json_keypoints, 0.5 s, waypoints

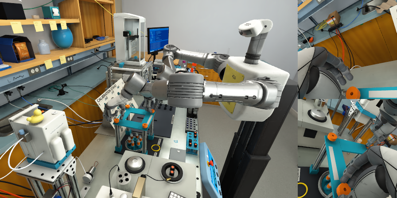R 542 12 238, -3 4 -100, 74 68 1, 20, tips 15 32 134, 25 69 135, 7 68 135, -11 46 60. L 734 132 244, -1 -1 -100, -96 -29 1, 40, tips 14 -23 134, 26 -79 135, 7 -79 135, -11 -44 71. Base. Camera 528 829 731, 4 -89 -46, -100 -6 3
{"right": {"points": [545.2, 7.1, 357.6, 527.3, -1.8, 237.6, 557.0, 25.5, 237.9], "thumb": [15.5, 32.0, 134.2], "index": [25.5, 68.6, 135.2], "middle": [7.1, 68.5, 135.2], "ring": [-10.8, 46.3, 60.3]}, "left": {"points": [735.1, 133.0, 363.9, 706.0, 122.9, 244.2, 762.9, 140.4, 243.7], "thumb": [14.1, -23.0, 134.0], "index": [26.0, -78.7, 135.5], "middle": [6.8, -78.9, 135.3], "ring": [-10.7, -43.8, 71.5]}, "base": [0.0, 0.0, 0.000]}

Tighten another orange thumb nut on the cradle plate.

{"right": {"points": [539.8, 8.9, 355.9, 530.2, 15.8, 235.9, 554.8, 9.9, 236.2], "thumb": [14.5, 42.1, 131.2], "index": [25.0, 64.7, 133.1], "middle": [7.1, 65.5, 134.1], "ring": [-10.8, 45.8, 60.4]}, "left": {"points": [734.7, 131.4, 363.7, 719.8, 106.1, 243.6, 749.2, 157.7, 243.8], "thumb": [14.2, -22.9, 134.0], "index": [26.0, -78.9, 135.5], "ring": [-10.8, -43.9, 70.7]}, "base": [0.3, -0.1, 0.000]}
